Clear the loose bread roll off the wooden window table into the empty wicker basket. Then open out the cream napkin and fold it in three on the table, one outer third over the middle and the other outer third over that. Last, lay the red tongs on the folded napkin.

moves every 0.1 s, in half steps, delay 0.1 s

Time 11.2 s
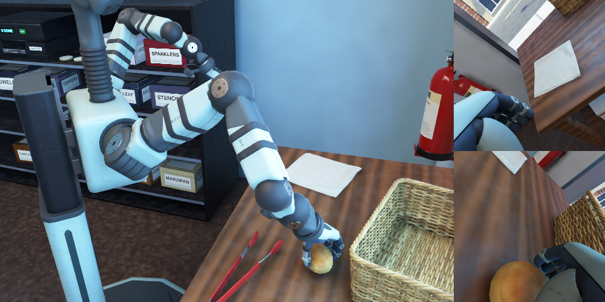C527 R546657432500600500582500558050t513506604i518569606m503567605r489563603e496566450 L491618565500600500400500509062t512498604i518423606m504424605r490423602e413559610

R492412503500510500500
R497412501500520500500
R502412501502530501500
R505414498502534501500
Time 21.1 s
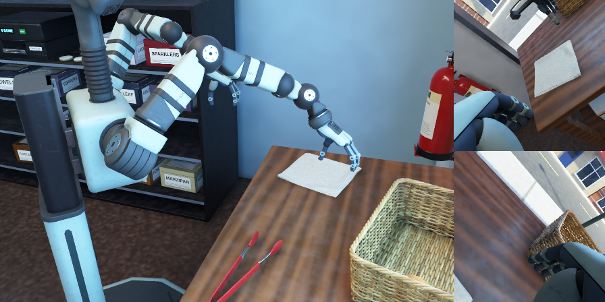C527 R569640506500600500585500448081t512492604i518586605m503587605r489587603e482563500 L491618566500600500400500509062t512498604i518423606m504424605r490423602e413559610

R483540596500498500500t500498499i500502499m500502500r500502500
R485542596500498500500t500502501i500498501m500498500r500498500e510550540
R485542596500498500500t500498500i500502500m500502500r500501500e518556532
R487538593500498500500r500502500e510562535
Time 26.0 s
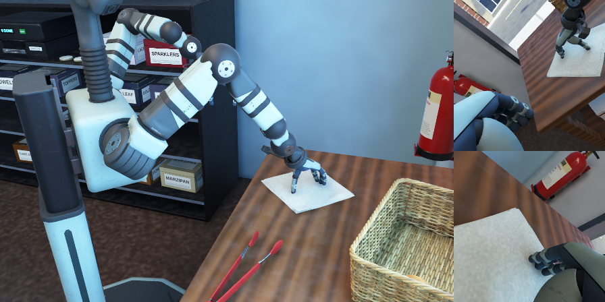C527 R551666514502600501582498557081t512491603i518589604m503590605r489590602e493562481 L491618566500600500400500509062t512498604i518423606m504424605r490423602e413559610

Rt500502500
Rm500498500
Rt499502500
Rm500498501
hold
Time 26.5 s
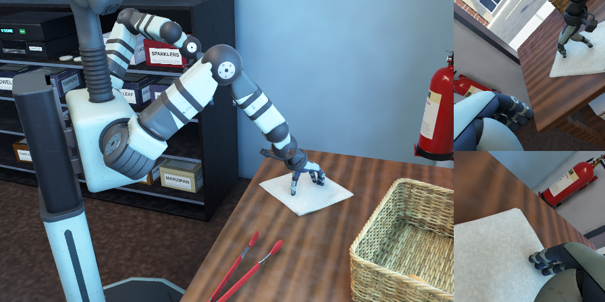C527 R550666513502600501579498562081t513493603i518589604m503591605r489590602e493562478 L491618566500600500400500509062t512498604i518423606m504424605r490423602e413559610

hold
R497508497
Rm501497501
hold
hold
Rm500497500
hold
hold
hold
hold
hold
hold
hold
hold
hold
Rm500498501
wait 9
Rm500498500
hold
Rt500501500
hold
hold
R495486496500502500500t499504501i500498500m500496500r500498500
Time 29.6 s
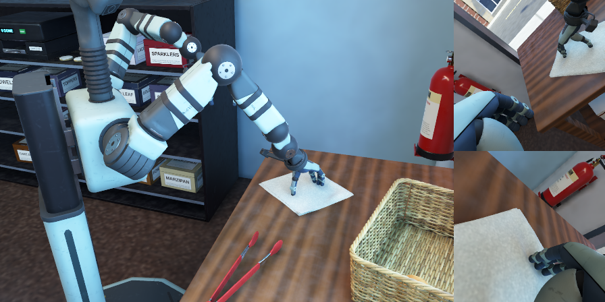C527 R550666513502600501579498562081t513492603i518589604m503590605r489590602e493562478 L491618566500600500400500509062t512498604i518423606m504424605r490423602e413559610

R495468498500504500500t499505502i500497501m500494501r500496500
R488464503500514500500t500502502m500496500
R479472508500526500500t500501501i500496500m500497500r500496500
R474478508500532500500
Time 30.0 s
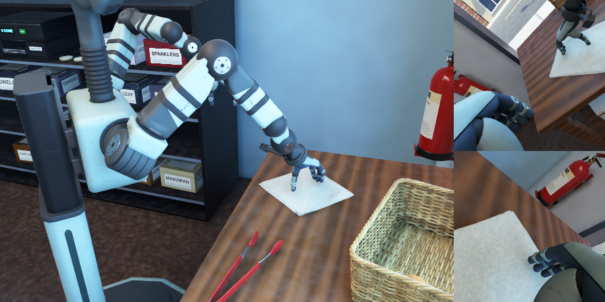C527 R549661513501600501583499555077t512496604i518586605m503584605r489586603e488557480 L491618566500600500400500509062t512498604i518423606m504424605r490423602e413559610

R474484510500534500500t500502500i500499500r500500499
R474488508499536502500t500502500i500498500m500497500r500497500
R474488508499536502500t500504501i500496501m500499500r500494500
R473492507500536500500t500515501i500489501m500496500r500494500
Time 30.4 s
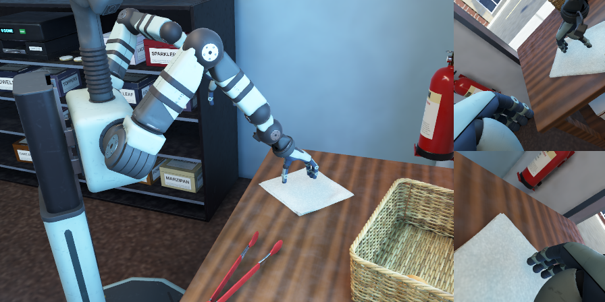C527 R543658515500600500595500531071t513498605i518582605m504582605r489583602e480553488 L491618566500600500400500509062t512498604i518423606m504424605r490423602e413559610

R472494509500536500500t500502500i500498500r500499500
R470500508502538501500t500500499i500498499m500495500r500498500
R472504509502538501500t500498499i500499499m500495500r500495500e485506528
R473508507500536500500t500501499i500496500m500495500r500495500e496510518
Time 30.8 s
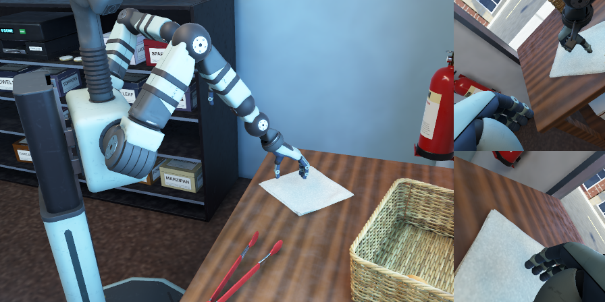C527 R538657516500600500600500507061t512504605i518577606m504578605r489579602e475553494 L491618566500600500400500509062t512498604i518423606m504424605r490423602e413559610

R471510506500536500500t500503500i500495500m500495500r500495500e503512517
R470510508500536500500t500504500i500495500m500495500r500495500e507514519
R472510509500534500500t500507500m500498500e510516516
R482506505500520500500t501518498i500492499m500496499
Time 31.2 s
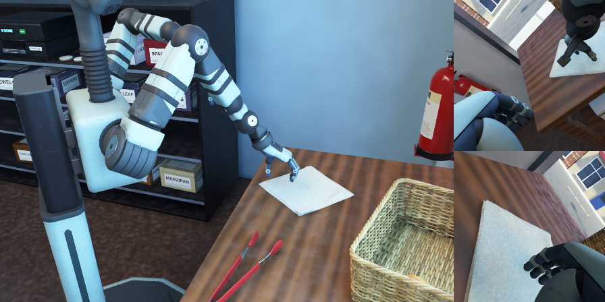C527 R532659518500600500598500480053t513506605i518571605m504572605r489572602e474555498 L491618566500600500400500509062t512498604i518423606m504424605r490423602e413559610

R494502499500506500500t500501500i500499500m500499500
Ri500502500
hold
hold
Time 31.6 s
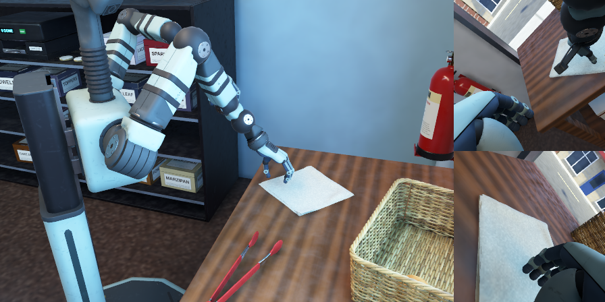C527 R530660519500600500596500471046t513511605i518569605m504570605r489570602e475556499 L491618566500600500400500509062t512498604i518423606m504424605r490423602e413559610

R500498500
R500506500
R498522499
R498528499
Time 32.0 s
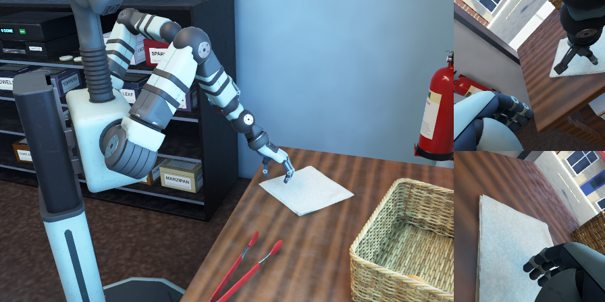C527 R530661519500600500596500471048t512509605i518570605m504570605r489570602e476557500 L491618566500600500400500509062t512498604i518423606m504424605r490423602e413559610

R499522497
R499512497
R499510497
R499508497
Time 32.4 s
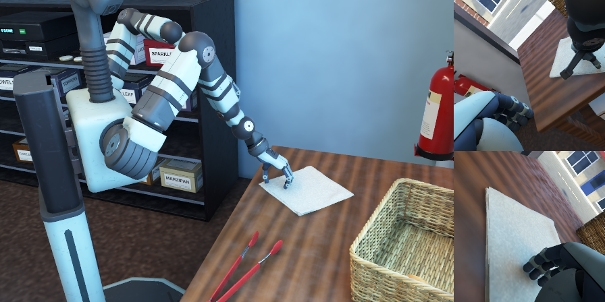C527 R530666519500600500596500471048t512509605i518570605m504570605r489570602e478560502 L491618566500600500400500509062t512498604i518423606m504424605r490423602e413559610

hold
hold
hold
R498500499
R496498498
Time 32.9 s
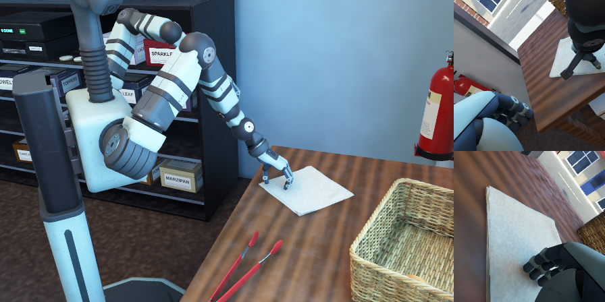C527 R530666519500600500596500471049t512509604i518570605m504570605r489570602e478560501 L491618566500600500400500509062t512498604i518423606m504424605r490423602e413559610

hold
R498498499
hold
hold
hold
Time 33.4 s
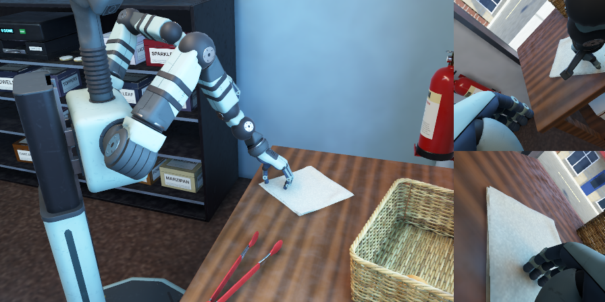C527 R530666519500600500596500471048t513509605i518570605m504570605r489570602e477559502 L491618566500600500400500509062t512498604i518423606m504424605r490423602e413559610

hold
R500500496
Rt500499500
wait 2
Rt500502500i500498500m500498500r500498500
Rt500505500i500497500m500499500r500495500
Rt501514499i500493500m500496500r500494500
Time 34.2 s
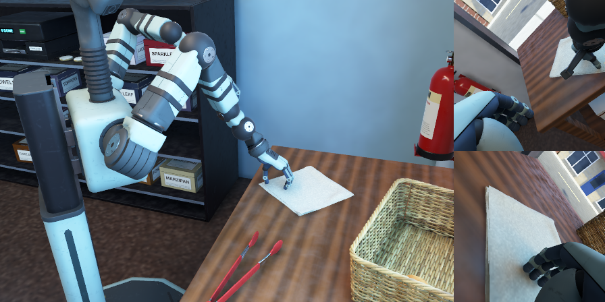C527 R530666519500600500596500471046t513510605i518568605m504569605r489568602e478559501 L491618566500600500400500509062t512498604i518423606m504424605r490423602e413559610

Rt501522496i500488499m500494499r500495500
Rt501522495i500487498m500492498r500495500
Rt501513497m500492499r500493500
Rt499485503i500507501m500502501r500502500
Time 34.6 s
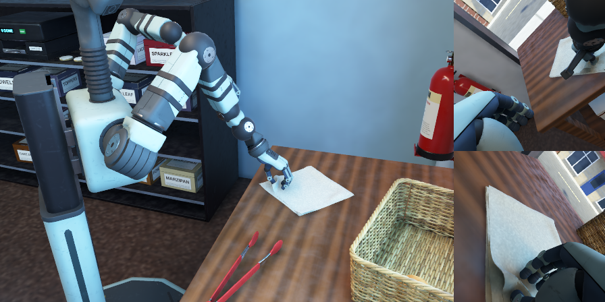C527 R530666519500600500596500471012t514533601i518555603m504561604r489561602e478559501 L491618566500600500400500509062t512498604i518423606m504424605r490423602e413559610

Ri500510502
hold
hold
Rt500497500
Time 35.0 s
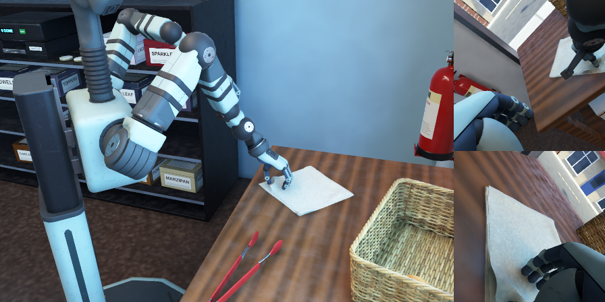C527 R530666519500600500596500471037t513515605i518564605m504565605r489565602e478559501 L491618566500600500400500509062t512498604i518423606m504424605r490423602e413559610

Rt500498500
Rt500503500i500497500m500497500r500497500
Rt500504500i500498500m500499500r500494500
Rt501517497i500491499m500496499
Rt503528491i499485496m500492498r500495500
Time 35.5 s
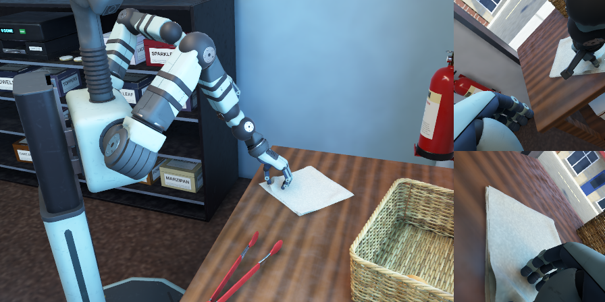C527 R530666519500600500596500471029t513520604i518561605m504563605r489560602e478559501 L491618566500600500400500509062t512498604i518423606m504424605r490423602e413559610

Rt503532487i499481494m500489497r500496500
Rt502520491i500487496m500491498r500495500
Rt498483506i501508503m500503502r500499500
Rm500502503r500499500
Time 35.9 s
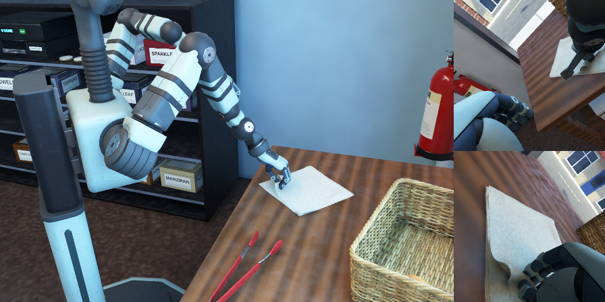C527 R530666519500600500596500471000t514541598i518551603m504553603r489555602e478559501 L491618566500600500400500509062t512498604i518423606m504424605r490423602e413559610

Rt499491504i500503501m500502501r500498500
Rt500494502i500499500m500499500r500499500
Rt500500501m500498500r500498500
Rt500501500m500500501r500497500
Rt501512496i500495498m500497499
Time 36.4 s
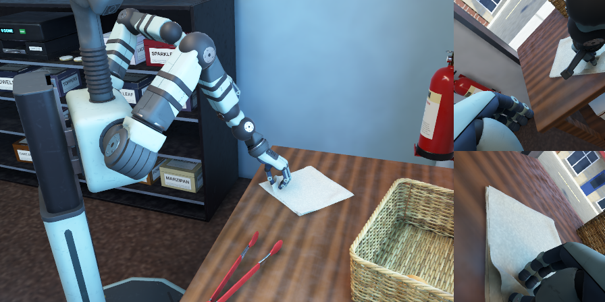C527 R530666519500600500596500471016t513526604i518555605m504555605r489554602e478559501 L491618566500600500400500509062t512498604i518423606m504424605r490423602e413559610

Rt502521492i499489497m500494498r500497500
Rt502519493i499490497
Rt501510496
Rt501505498i500494498r500498500
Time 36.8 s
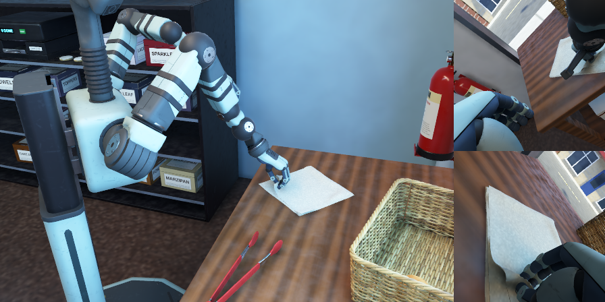C527 R530666519500600500596500471000t513540600i517550604m504550604r489550602e478559501 L491618566500600500400500509062t512498604i518423606m504424605r490423602e413559610

Rt500502500i500496499m500499500
Rt500498501i500498500m500500501r500498500
Rt500496502i500499500
Rt500496502r500499500
Rt500499501i500499500r500499500
R499496497t501510496i500494498m500497498r500499500
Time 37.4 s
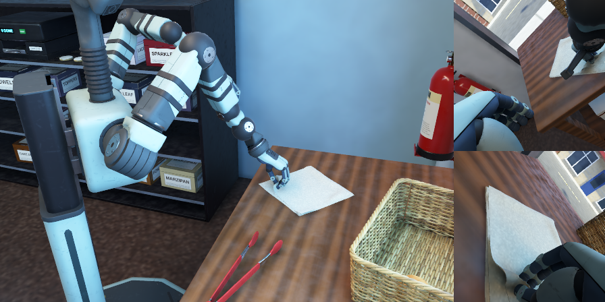C527 R530666519500600500596500471002t513536603i517549604m504550605r489548602e478559501 L491618566500600500400500509062t512498604i518423606m504424605r490423602e413559610

R501492498t503521489i500487495m500493497r500499500
R501492498t504525485i499484493m500492496r500499500
hold
R499496497t504525485r500499500
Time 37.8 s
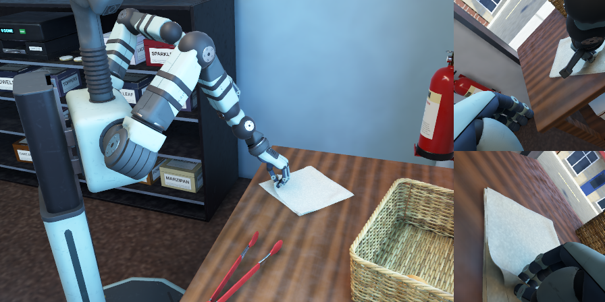C527 R530665519500600500596500471000t512538602i515549604m503548603r489547602e477559501 L491618566500600500400500509062t512498604i518423606m504424605r490423602e413559610

hold
R499494497i503483493m501494498
R501490498m501493498r500499500
R503484497t505524485
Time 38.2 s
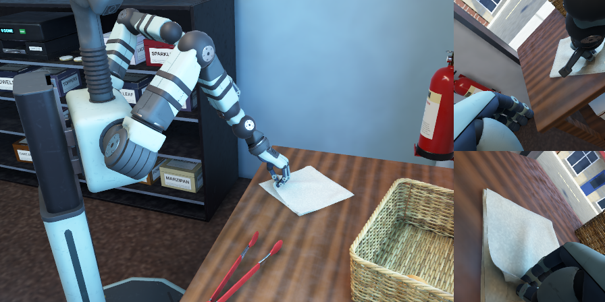C527 R531664519500600500596500471000t512539602i513549604m503547603r489546602e477558500 L491618566500600500400500509062t512498604i518423606m504424605r490423602e413559610

R506478496t505525485i503482492
R506476496r500499500
R504478495m500493496
R502484496t504523486m500491496r500499500
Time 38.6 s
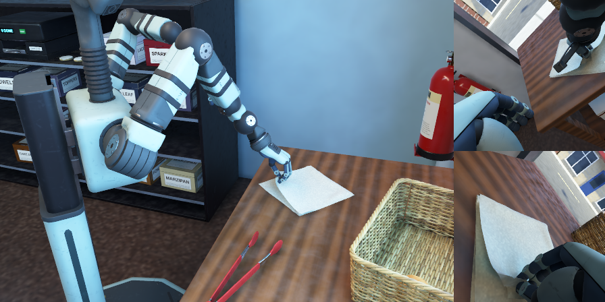C527 R532660518500600500596500471000t513541601i521547604m504548605r489545602e475556498 L491618566500600500400500509062t512498604i518423606m504424605r490423602e413559610

Ri495484493
Rr500499500
hold
Rr500499500
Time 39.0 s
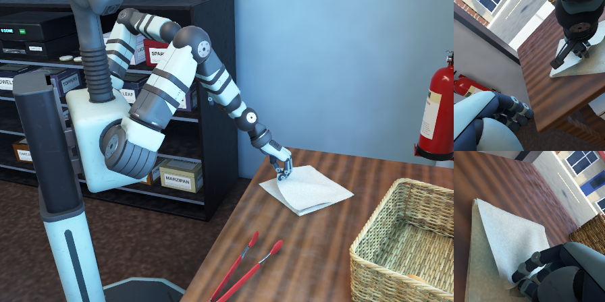C527 R532658518500600500596500471000t513548598i523542603m502549605r489544602e475555498 L491618566500600500400500509062t512498604i518423606m504424605r490423602e413559610

Rt504514491i495492496m502489495
hold
Rt503510493r500499500
Rt503511493i496491495
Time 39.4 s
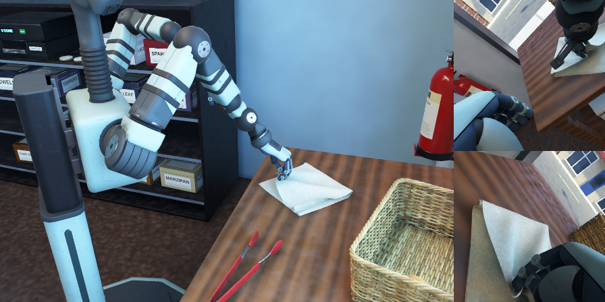C527 R532658518500600500596500471000t513553596i521540602m503548605r489543602e475555498 L491618566500600500400500509062t512498604i518423606m504424605r490423602e413559610

hold
Ri497490495
Ri498489494
Ri499488494
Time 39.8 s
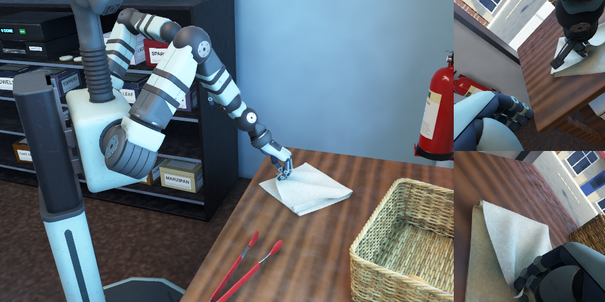C527 R532658518500600500596500471000t511553596i518541603m503549605r489542602e475555498 L491618566500600500400500509062t512498604i518423606m504424605r490423602e413559610

hold
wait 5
R518480490500490500500m502488494
R539460482500482500500t505507495i499490495m502489495
R547456478500478500500t504504497i499492496m502490496
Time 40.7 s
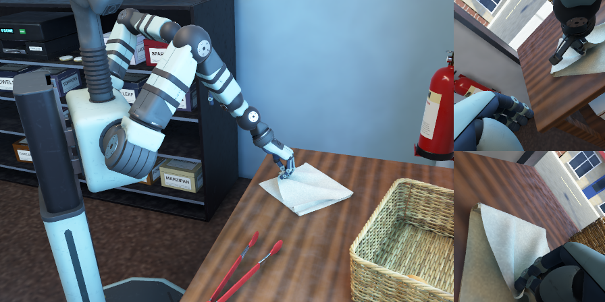C527 R535656517500600500597500476000t511553596i517541603m502549606r489542602e475554496 L491618566500600500400500509062t512498604i518423606m504424605r490423602e413559610

R550462477500476500500t504502499i499494497m502491496
R552470477500474500500t504501500i499495498m502492497
R557478475500472500500t504500501i499496498
R558488474500472500500t504499501
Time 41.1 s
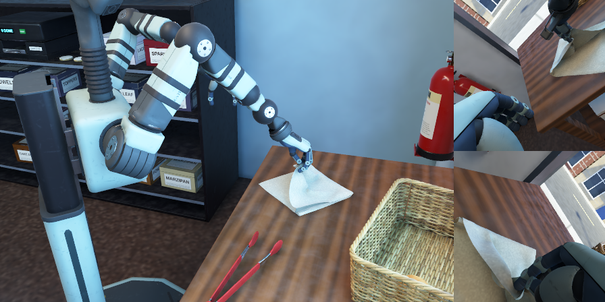C527 R548648512500600500600500497000t511553596i518541603m502549606r489542602e480551483 L491618566500600500400500509062t512498604i518423606m504424605r490423602e413559610

R554500472501472498500
R554510474501472498500i499497499m502492497r500499500
R554520474500474500500t503498502
R554526472500474500500
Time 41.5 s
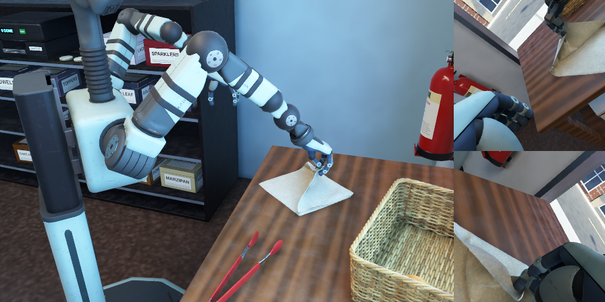C527 R561650507500600500598500518000t511552596i518540603m502549606r489542602e488556475 L491618566500600500400500509062t512498604i518423606m504424605r490423602e413559610

R550526472500476500500
R530514483501486498500
hold
hold
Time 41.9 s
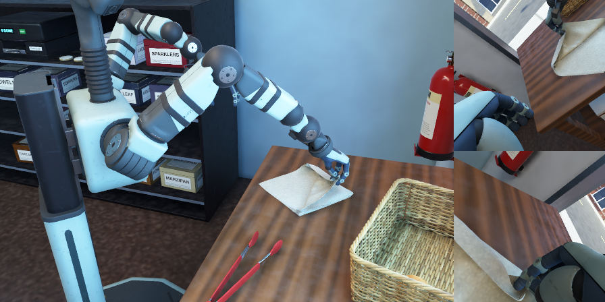C527 R568653503500600501596500529000t511553597i518541603m502549606r489541602e493561471 L491618566500600500400500509062t512498604i518423606m504424605r490423602e413559610

R496498500
hold
R498500499
hold
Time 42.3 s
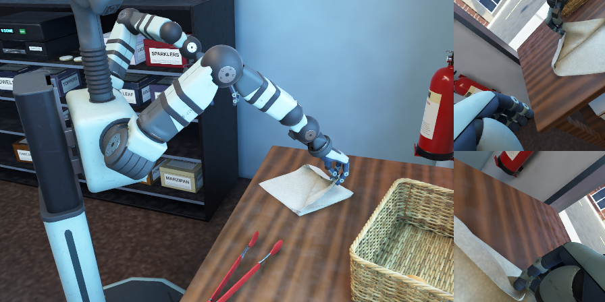C527 R568653503501600501596499529000t511553597i518541603m502549606r489541602e493561471 L491618566500600500400500509062t512498604i518423606m504424605r490423602e413559610

R497498503
hold
hold
hold
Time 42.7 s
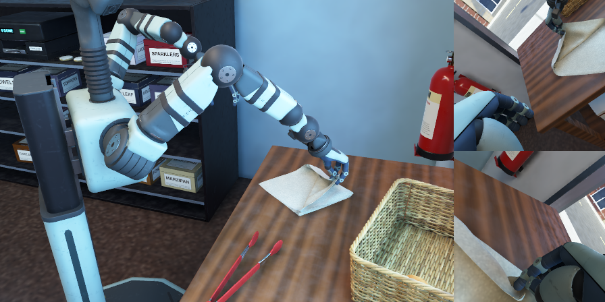C527 R568653504501600501596499529000t511553597i518541603m502549606r489541602e493561471 L491618566500600500400500509062t512498604i518423606m504424605r490423602e413559610

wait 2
L517526473500504500500t500499500i500501499m500501500r500502500
L538552445500508500500t500494500i500501500r500503500
L549562435500508500500t500498500i500499500r500501500
R501500498499498502500 L549562435501508498500t500498500i500502500m500503500r500502500
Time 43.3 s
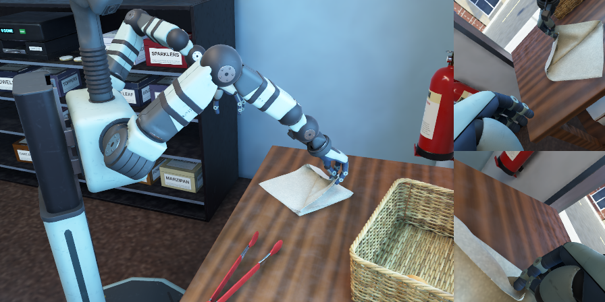C527 R568653504501600501596499529000t511553597i518541603m502549606r489541602e493561471 L496625558500600500401500512058t512495604i518424605m504424605r490425602e420559607

L545562435501510498500t500496500m500501500r500502500
L542560436500510500500t501490500i500506500m500502500r500503500
L543558438500508500500t500499500i500501500m500503500e574536457
L543554443499508497500t500499500i500501500m500501500r500502500
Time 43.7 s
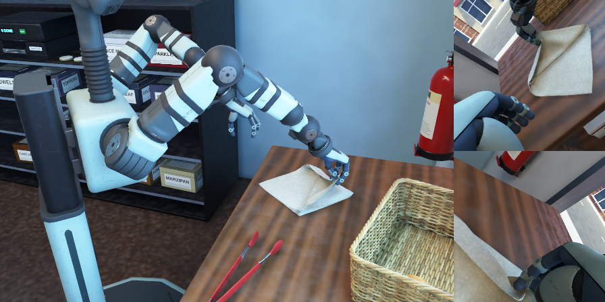C527 R568653503500600500595500530000t511553597i518541603m502549606r489541602e493561471 L508640542499600500402499520049t513489604i518428605m504427605r490428602e441565595

L544548445499508497500t500503500i500501500m500502500
L542542451500506500500i500502500
L538536456500504500500
L539534458499504497500m500501500
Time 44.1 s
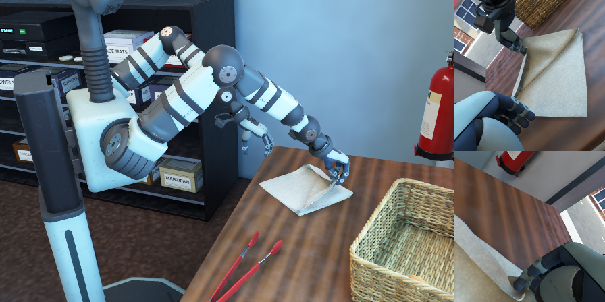C527 R568653503500600500595500530000t511553597i518541603m502549606r489541602e493561471 L518650531499600500403499524050t513491604i518429605m504429605r490429602e452572585

L538532460499504497500
L538532460501506498500i500501500m500501500r500501500
L539532458
L536530464500504500500
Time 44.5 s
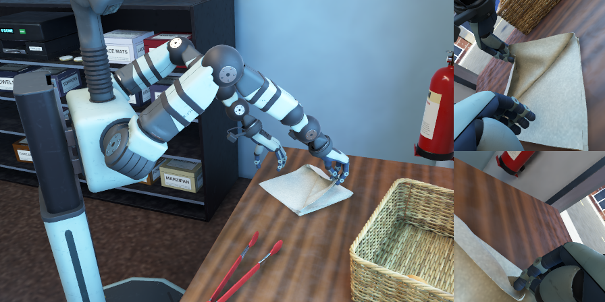C527 R568653503500600500595500530000t511553597i518541603m502549606r489541602e493561471 L527658522500600500404500528049t513491604i518430605m504430605r490429602e459579574

L521518477
hold
hold
hold
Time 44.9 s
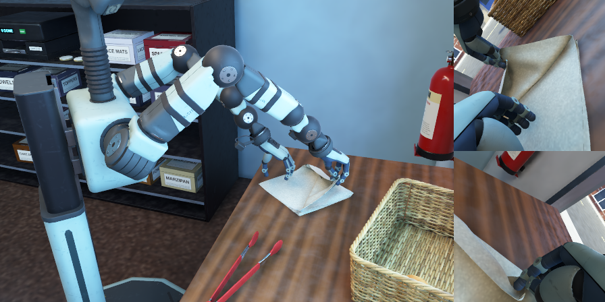C527 R568653503500600500595500530000t511553597i518541603m502549606r489541602e493561471 L530660519500600500404500529049t513491604i518430605m504430605r490430602e461582571

hold
hold
L495514498499500497500
L492528494498500495500
L494524495
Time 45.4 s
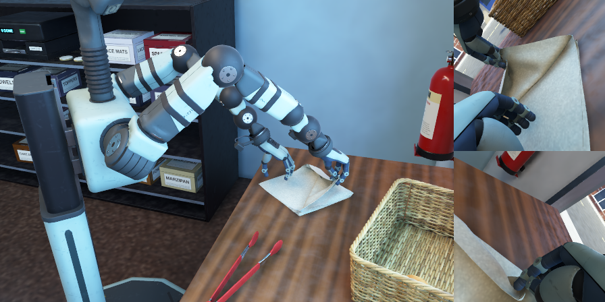C527 R568653503500600500595500530000t511553597i518541603m502549606r489541602e493561471 L529663518501600500404501529049t513491604i517430605m504430605r490430602e461583571

L496514498
L497510501
L497508501
L497504501
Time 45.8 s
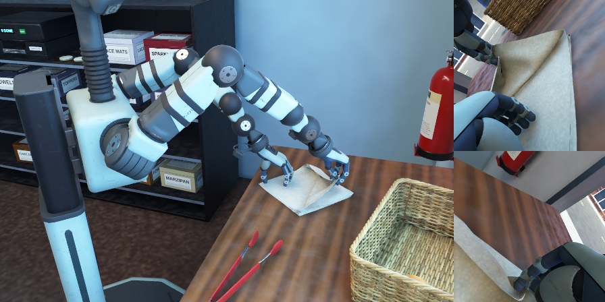C527 R568653503500600500595500530000t511553597i518541603m502549606r489541602e493561471 L529666518502600499404502529049t513492604i517430605m504430605r490430602e462585571

L497504501t500499500
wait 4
L497500501
L497498501
Lt500499501e503510503
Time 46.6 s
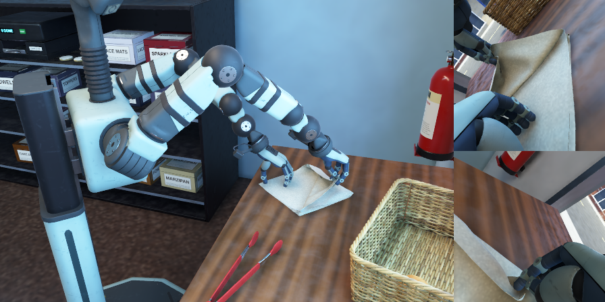C527 R568653503500600500595500530000t511553597i518541603m502549606r489541602e493561471 L529666518501600499404502529049t513492604i517430605m504430605r490430602e462585571

hold
hold
hold
Lt500499500
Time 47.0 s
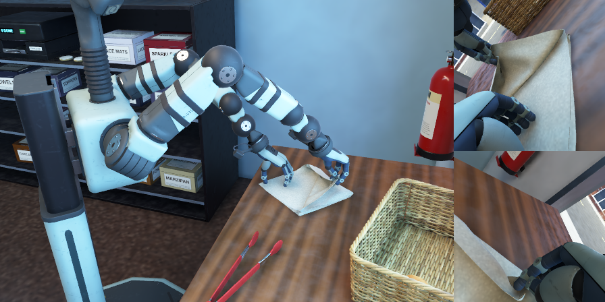C527 R568653503500600500595500530000t511553597i518541603m502549606r489541602e493561471 L529666518502600499404502529049t513491605i517430605m504430605r490430602e462586571

Li500503500m500503500r500503500
Lt500498499
Lt500496500i500503500m500502500r500504500
Lt500501500i500501500r500501500
Lt500498500i500502500m500503500r500502500
Lt500497500m500501500r500503500
Lt501488498i500507499m500503499r500505500
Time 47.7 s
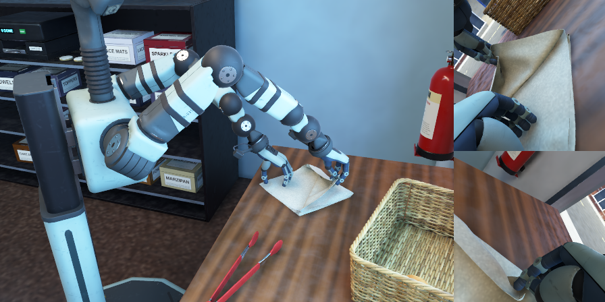C527 R568653503500600500595500530000t511553597i518541603m502549606r489541602e493561471 L529666518502600499404502529043t513490605i517434605m504434605r490434602e462586571

Lt500498500i500501500m500501500r499500500
Lt500499500r500499500
Lt499503500r500498500
Lt500501500i500501500m500501500r500501500
